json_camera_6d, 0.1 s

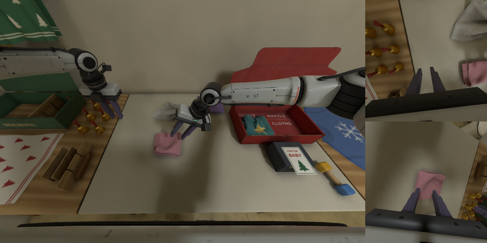R -22 63 559, -44 58 69, -90 -29 -32, 42. L -315 -27 581, -1 64 77, 100 1 0, 28. Base. Head 0 50. Camera 551, 0 -64 -77
{"right": {"position": [-0.022, 0.063, 0.559], "rotation": [-0.014, 0.765, -0.644, -0.900, -0.290, -0.325], "gripper": 0.042}, "left": {"position": [-0.315, -0.027, 0.581], "rotation": [0.007, -0.768, 0.640, 1.000, 0.009, 0.000], "gripper": 0.028}, "base": [0.000, 0.000, 0.000], "head": [-0.001, 0.871]}

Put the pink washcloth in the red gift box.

{"right": {"position": [0.002, 0.068, 0.562], "rotation": [-0.014, 0.764, -0.645, -0.872, -0.325, -0.366], "gripper": 0.042}, "left": {"position": [-0.315, -0.027, 0.581], "rotation": [0.008, -0.768, 0.641, 1.000, 0.011, 0.000], "gripper": 0.028}, "base": [0.000, 0.000, 0.000], "head": [-0.002, 0.870]}
